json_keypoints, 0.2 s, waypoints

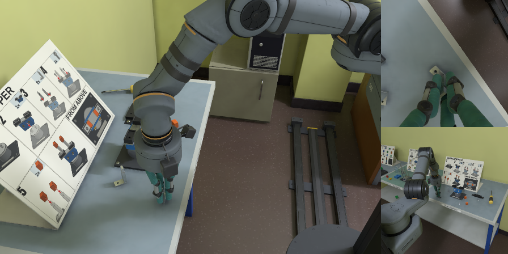R 610 193 29, 0 0 -100, -100 -10 0, 10. Base. Camera 436 707 733, 15 -73 -67, -98 -19 -1
{"arm": {"points": [610.1, 193.6, 149.3, 624.9, 194.7, 29.3, 595.0, 191.7, 29.3]}, "base": [0.0, 0.0, 0.000]}

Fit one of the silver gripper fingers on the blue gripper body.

{"arm": {"points": [610.0, 193.6, 157.5, 623.3, 194.6, 37.5, 596.7, 191.9, 37.5]}, "base": [0.0, 0.2, 0.000]}
